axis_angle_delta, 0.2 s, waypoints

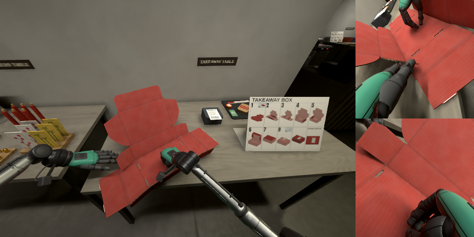R 461 14 799, 13 8 -99, 85 51 15, 4, tips 15 38 124, 21 57 125, 4 57 125, -13 58 121, -27 60 110. L 437 331 813, 0 -1 -100, -43 90 0, 29, tips 56 -104 75, 26 -143 97, 4 -153 102, -18 -145 97, -40 -124 85. Base. Head -5 35. Camera 116 -7 1367, 77 -7 -63, -9 -100 1

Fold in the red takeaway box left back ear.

right position: -0.3 -0.3 -1.6; rotation: -0.67 0.74 -0.09 0.9; gripper: 2.4; thumb: 0.0 -2.1 0.3; index: 0.0 0.0 0.0; middle: 0.0 0.0 0.1; ring: 0.0 0.0 0.0; little: 0.0 0.0 0.0
left position: -1.8 -1.9 0.6; rotation: -0.14 -0.01 0.99 2.6; gripper: 2.9; thumb: 0.0 0.0 0.0; index: 0.2 -0.1 -0.1; middle: 0.0 0.0 0.0; ring: 0.0 0.0 0.0; little: 0.0 -0.1 0.0
base: 0.0 0.0 0.0
head: 0.2 0.0
